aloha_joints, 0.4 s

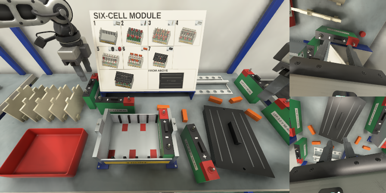R joints 123 79 -102 124 -73 103 19, 320 -320 216, 0 0 -100, -46 89 0, 30. L joints 111 43 -113 90 -74 82 -47, 492 235 146, 0 0 -100, 100 1 0, 50. Torso joints 411. Base. Head 0 49. Camera 118 0 431, 66 0 -75, 0 -100 0
[1.940, 0.755, -1.979, 1.565, -1.300, 1.428, -0.824, 0.46, 2.151, 1.379, -1.781, 2.171, -1.270, 1.804, 0.334, 0.27, 0.411, 0.000, 0.000, 0.000, 0.000, 0.851]

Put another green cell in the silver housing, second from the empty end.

[1.915, 0.757, -1.986, 1.572, -1.319, 1.402, -0.819, 0.46, 2.151, 1.377, -1.781, 2.173, -1.271, 1.803, 0.335, 0.27, 0.411, 0.000, 0.000, 0.000, 0.000, 0.850]
